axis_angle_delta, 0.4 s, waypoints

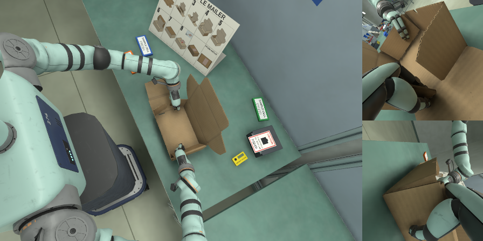R 421 -132 36, 43 23 -87, 0 97 25, 22, tips 9 17 103, 17 53 105, 3 50 101. L 488 92 18, 8 -1 -100, 12 99 0, 0, tips 6 -31 104, 17 -38 104, 3 -43 105. Base. Camera 231 -233 971, 25 24 -94, 89 -44 12

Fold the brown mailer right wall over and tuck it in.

right position: 0.0 0.0 0.0; rotation: -0.66 -0.68 -0.32 0.1; gripper: 3.7; thumb: -0.2 -0.9 0.0; index: 0.0 0.8 -0.1; middle: 0.0 0.8 -0.2
left position: 0.0 0.1 -0.1; rotation: 0.59 0.78 -0.22 0.1; thumb: 0.4 -1.5 -0.5; index: -0.1 0.8 -0.4; middle: 0.0 0.4 -0.2
base: 0.0 0.0 0.0
